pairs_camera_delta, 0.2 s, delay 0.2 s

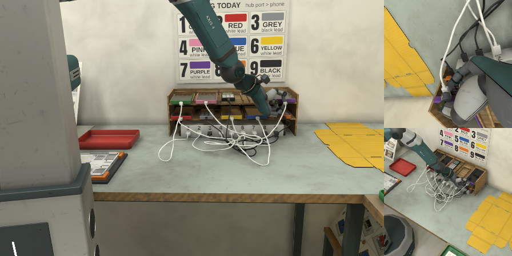R 317 -86 1067, 93 -11 35, -3 92 38, 0, tips 18 36 107, 19 55 108, 6 45 63. Base. Camera 1178, -3 -96 -29

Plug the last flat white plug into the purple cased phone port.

position x=+1 y=-1 z=+3 rotation rx=-0.1 ry=+0.1 rz=-0.1 thumb thumb_x=+2 thumb_y=+20 thumb_z=-13 index index_x=+4 index_y=-18 index_z=-13 middle middle_x=+0 middle_y=+0 middle_z=+0 | base forward=+0 left=+0 turn_left=+0.0
